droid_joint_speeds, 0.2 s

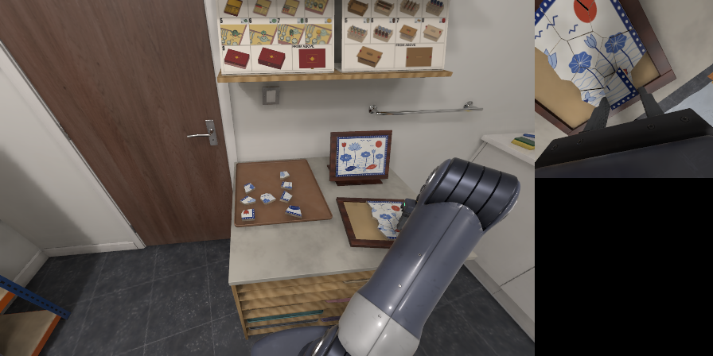R joints 50 49 64 0 67 -23, 418 -421 888, 0 0 -100, -45 -89 0, 53. Torso joints 455. Base. Camera 26 144 1492, 77 -7 -63, -10 -100 0

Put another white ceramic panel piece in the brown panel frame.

[0.22, 0.18, -0.28, 0.01, 0.11, -0.16, 0.61, 0.000, 0.000, 0.000, 0.00]
